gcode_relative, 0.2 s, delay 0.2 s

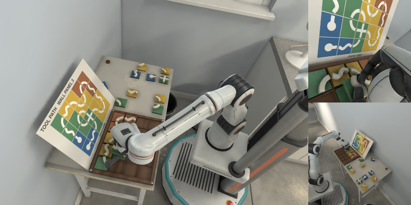R 522 366 58, 5 -5 -100, 75 -66 7, 0, tips 25 51 154, 27 80 156, 9 64 90, -15 60 80, -31 60 72. Base. Camera 312 756 930, 14 -62 -77, -93 -35 11

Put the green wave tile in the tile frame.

G91 G1 X-5.3 Y18.1 Z-4.4 A0.0 B0.0 C0.0 S0.4
